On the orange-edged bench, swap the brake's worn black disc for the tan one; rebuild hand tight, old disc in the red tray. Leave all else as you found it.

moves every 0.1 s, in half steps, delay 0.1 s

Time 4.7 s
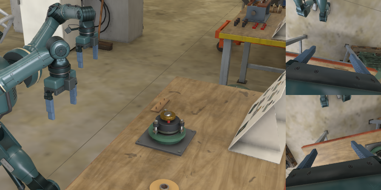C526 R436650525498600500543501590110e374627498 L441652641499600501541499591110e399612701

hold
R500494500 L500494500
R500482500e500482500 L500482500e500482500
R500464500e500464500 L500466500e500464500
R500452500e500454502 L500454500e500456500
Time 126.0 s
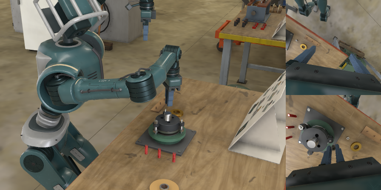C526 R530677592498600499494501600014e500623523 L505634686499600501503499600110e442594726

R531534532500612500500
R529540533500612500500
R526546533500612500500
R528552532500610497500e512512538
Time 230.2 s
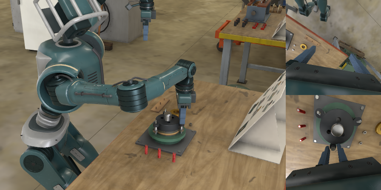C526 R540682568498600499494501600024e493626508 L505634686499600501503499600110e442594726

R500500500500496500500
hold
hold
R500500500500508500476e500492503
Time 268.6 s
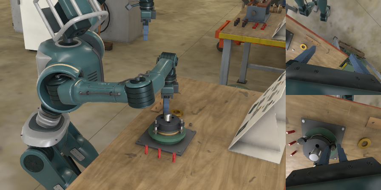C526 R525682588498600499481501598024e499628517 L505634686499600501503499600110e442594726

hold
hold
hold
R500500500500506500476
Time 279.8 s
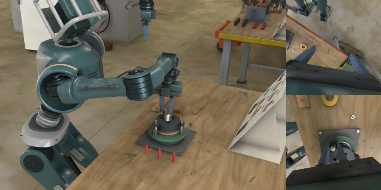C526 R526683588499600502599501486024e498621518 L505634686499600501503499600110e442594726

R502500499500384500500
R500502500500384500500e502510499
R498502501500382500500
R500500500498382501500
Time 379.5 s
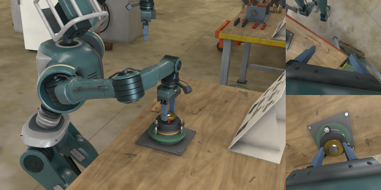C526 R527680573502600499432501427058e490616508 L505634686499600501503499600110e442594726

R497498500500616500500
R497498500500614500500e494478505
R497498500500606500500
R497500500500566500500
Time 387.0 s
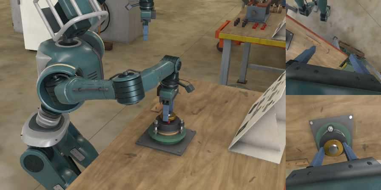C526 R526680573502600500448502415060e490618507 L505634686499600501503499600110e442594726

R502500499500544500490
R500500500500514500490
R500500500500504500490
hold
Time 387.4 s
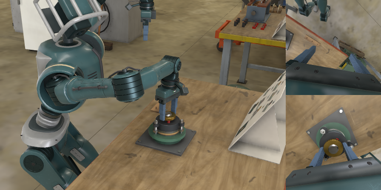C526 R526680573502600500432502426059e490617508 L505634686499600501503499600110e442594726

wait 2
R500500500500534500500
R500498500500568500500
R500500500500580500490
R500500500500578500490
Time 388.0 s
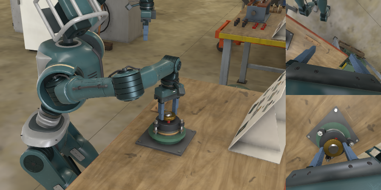C526 R526680573502600499417501445059e490616508 L505634686499600501503499600110e442594726

R500500500500550500490
R500500500500518500490
hold
hold
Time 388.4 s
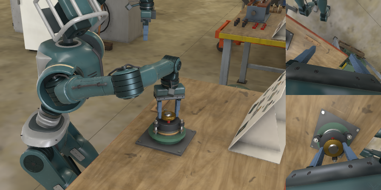C526 R526680573502600498402501479058e490615508 L505634686499600501503499600110e442594726

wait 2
R500500500500500500540
R500500500500500500540
R500500500500500500540
R500500500500500500540
R500500500500500500540
R500500500500500500540
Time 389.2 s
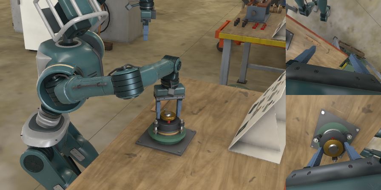C526 R526680573502600498402501479078e490615508 L505634686499600501503499600110e442594726

R500500500500500500532
hold
hold
hold
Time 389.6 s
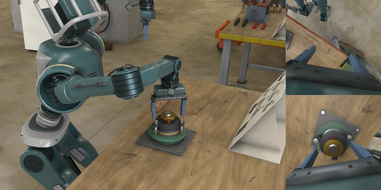C526 R526680573502600498402501479110e490615508 L505634686499600501503499600110e442594726

hold
hold
R499486498
R499462498
R485442495
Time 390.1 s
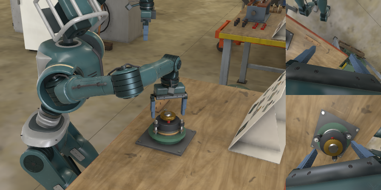C526 R526678573502600498402501479110e489614508 L505634686499600501503499600110e442594726

R460432490e469466482
R440430486e459464475
R432430483
R436438482
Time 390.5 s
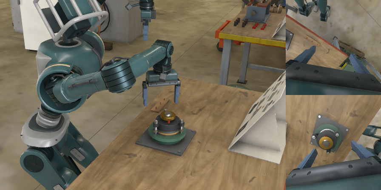C526 R517663570502600498402502479110e483608505 L505634686499600501503499600110e442594726

R447454485
R460468490
R471478494
R483488496
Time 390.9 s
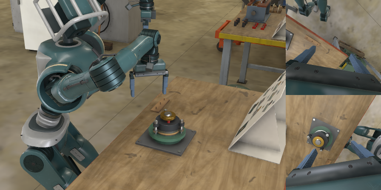C526 R505653567502600498402502479110e475604499 L505634686499600501503499600110e442594726

hold
hold
hold
hold
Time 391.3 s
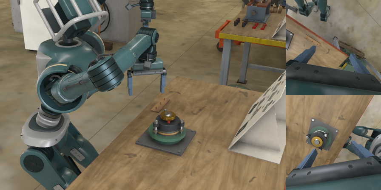C526 R505653567502600498402501479110e474604499 L505634686499600501503499600110e442594726

hold
hold
hold
hold
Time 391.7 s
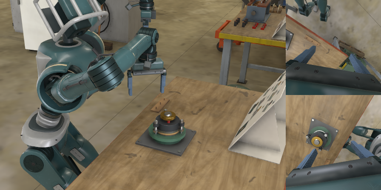C526 R505653567502600498402501479110e474604499 L505634686499600501503499600110e442594726

done
